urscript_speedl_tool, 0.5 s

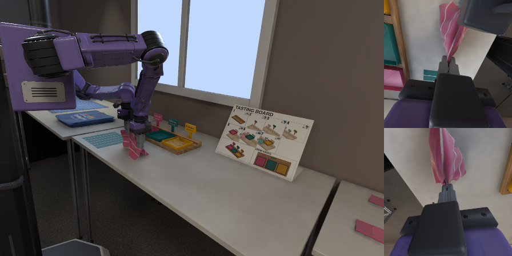R -223 405 978, 0 100 0, 71 0 70, 2. L -305 369 1070, 6 100 -5, -67 1 -74, 7. Base. Camera 473, 2 29 96, 100 -8 0

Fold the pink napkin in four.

speedl(in_tool([-0.018, 0.025, -0.064, 0.00, 0.00, -0.05]), a=5) # right
rq_move(248) # right
speedl(in_tool([0.004, -0.033, -0.023, -0.01, -0.08, 0.00]), a=5) # left
rq_move(235) # left
set_base([0.000, 0.000, 0.000])
